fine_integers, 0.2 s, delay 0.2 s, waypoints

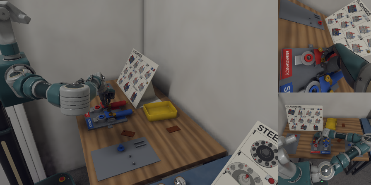R 439 -148 942, 0 -1 -100, 77 63 -1, 11, tips 14 34 123, 24 61 125, 6 59 124, -10 43 56, -22 42 51. Base. Camera 52 -1086 1530, 49 74 -46, 83 -56 -1
43936,-14765,94235,13440,28381,-111,1074,1444,3407,12349,2402,6084,12532,581,5879,12423,-1048,4312,5573,-2192,4165,5105,0,0,0

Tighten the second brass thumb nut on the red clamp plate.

43814,-14567,94206,23014,21260,-94,0,1938,4989,11807,2195,4950,12143,575,5135,12081,-1062,4282,5568,-2142,4134,5141,6,2,12
